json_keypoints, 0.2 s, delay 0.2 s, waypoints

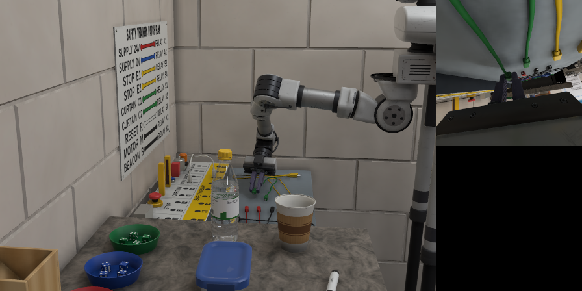R 659 -115 35, 4 78 -62, -100 5 -1, 12. Base. Camera 363 1634 641, 23 -94 -25, -97 -24 0
{"arm": {"points": [654.0, -208.3, 109.4, 675.2, -115.4, 34.8, 643.3, -113.8, 34.6]}, "base": [0.0, 0.0, 0.000]}

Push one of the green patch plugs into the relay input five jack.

{"arm": {"points": [699.3, -186.2, 212.5, 700.7, -115.9, 114.7, 680.8, -118.6, 114.6]}, "base": [-0.3, 0.4, 0.000]}
